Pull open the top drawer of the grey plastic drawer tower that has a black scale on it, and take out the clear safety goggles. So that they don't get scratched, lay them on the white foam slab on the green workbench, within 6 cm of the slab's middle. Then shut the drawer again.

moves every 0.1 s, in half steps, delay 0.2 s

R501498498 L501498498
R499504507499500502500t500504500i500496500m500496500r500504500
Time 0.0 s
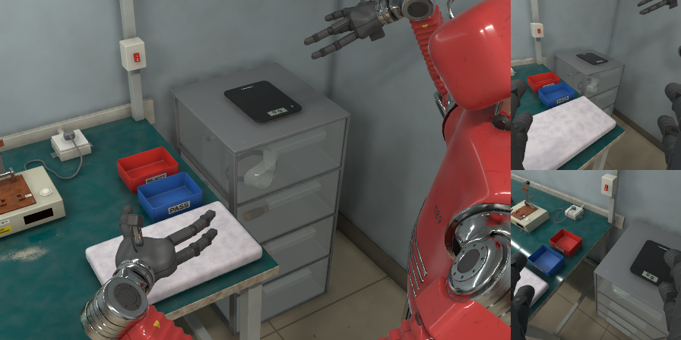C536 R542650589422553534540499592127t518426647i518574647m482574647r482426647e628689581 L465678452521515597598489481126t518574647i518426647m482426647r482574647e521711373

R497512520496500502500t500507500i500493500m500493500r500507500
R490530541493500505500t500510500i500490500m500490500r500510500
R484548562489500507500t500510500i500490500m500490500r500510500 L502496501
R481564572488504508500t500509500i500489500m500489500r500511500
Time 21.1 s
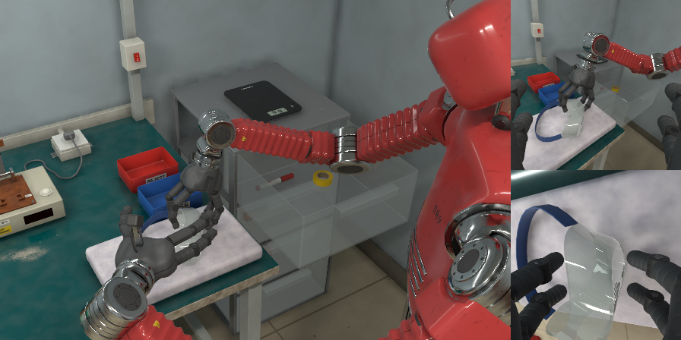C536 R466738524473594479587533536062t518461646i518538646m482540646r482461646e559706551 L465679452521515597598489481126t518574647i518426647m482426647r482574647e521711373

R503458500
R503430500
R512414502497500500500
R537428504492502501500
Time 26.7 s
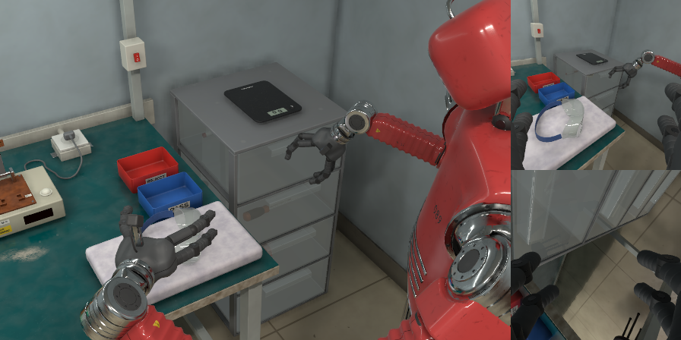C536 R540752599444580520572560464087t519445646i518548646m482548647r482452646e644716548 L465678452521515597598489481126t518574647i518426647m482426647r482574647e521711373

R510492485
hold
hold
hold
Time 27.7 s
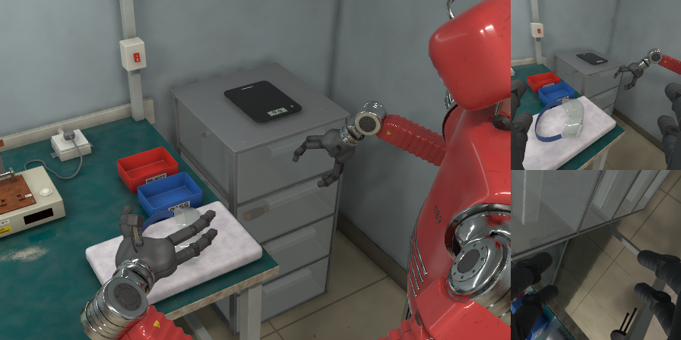C536 R543750595444580520572559463081t519451646i518548646m482548646r482452646e647716545 L465678452521515597598489481126t518574647i518426647m482426647r482574647e521711373

done
